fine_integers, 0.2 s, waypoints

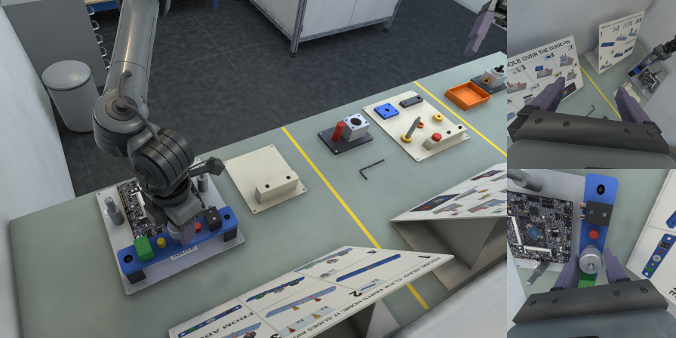R 311 -483 975, 0 -1 -100, 99 15 0, 45. L 495 107 1238, 32 -68 -66, -84 -53 15, 94. Base. Camera 618 -595 1563, -45 43 -79, 62 78 7
31090,-48337,97455,20444,23809,-62,4526,49475,10725,123849,22068,-11210,8814,9400,0,0,0

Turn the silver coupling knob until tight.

31094,-48347,97455,14839,27732,8,4526,49490,10737,123855,22073,-11209,8814,9400,-5,2,0
